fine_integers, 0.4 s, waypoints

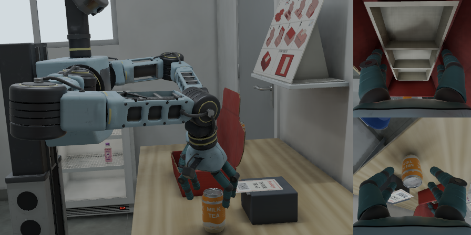R 372 -333 94, 12 29 -95, -85 53 5, 70, tips 19 -43 131, 19 43 131, -19 43 131, -19 -44 131. L 388 10 41, 0 -22 -98, 100 5 -1, 112, tips 19 66 131, 19 -67 131, -19 -66 132, -19 66 131. Base. Camera 263 -1207 433, 5 98 -18, 100 -6 -5
37224,-33345,9371,-13900,25229,2897,6983,1880,-4294,13106,1857,4309,13071,-1857,4327,13091,-1857,-4357,13130,38849,1049,4134,20476,21618,-2343,11170,1870,6619,13113,1857,-6709,13120,-1857,-6598,13154,-1857,6614,13147,0,0,0

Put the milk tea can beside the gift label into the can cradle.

35853,-38317,8776,-14999,20681,5700,7041,1877,-4342,13081,1857,4336,13071,-1857,4394,13079,-1857,-4332,13131,38552,1041,10844,20496,21619,-2329,11170,1869,6629,13105,1857,-6625,13116,-1857,-6533,13161,-1857,6605,13153,-8,3,0
